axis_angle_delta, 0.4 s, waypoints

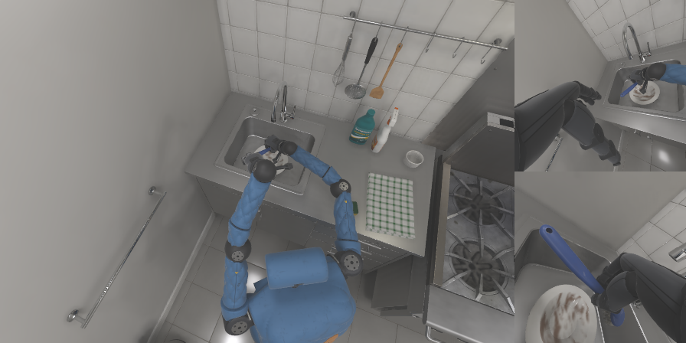R 804 -212 242, 24 1 -97, 94 25 24, 7, tips 17 33 124, 24 55 124, 6 56 124, -13 57 120. L 525 -34 577, 0 0 -100, -100 0 0, 96, tips 17 13 122, 29 -106 123, 6 -107 125, -18 -107 121. Camera 60 135 1491, 45 -16 -88, -39 -92 -4

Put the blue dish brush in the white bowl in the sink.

right position: 3.0 2.0 -12.5; rotation: -0.13 0.41 -0.90 1.6; gripper: 0.0; thumb: 0.1 1.2 -0.3; index: 0.0 -0.5 -0.2; middle: 0.0 -0.2 -0.1; ring: 0.0 -0.3 -0.1
left position: 0.0 0.0 0.0; rotation: -0.57 -0.82 -0.08 0.1
